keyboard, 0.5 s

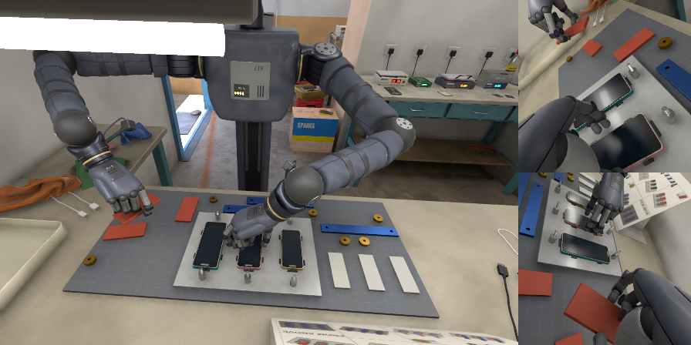R -287 433 420, 0 100 0, 83 0 -56, 26, tips 16 19 107, 16 75 107, 7 45 63, -10 43 56, -22 42 51. L -12 487 372, 0 100 0, 100 0 -4, 54, tips 15 -13 124, 23 -82 125, 6 -82 125, -10 -40 63, -22 -40 56. Base. Camera 533, 1 60 80, 100 -2 0

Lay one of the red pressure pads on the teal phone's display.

R> x15 L> d1 r9 z6 ring 0 0 1 little 1 0 2
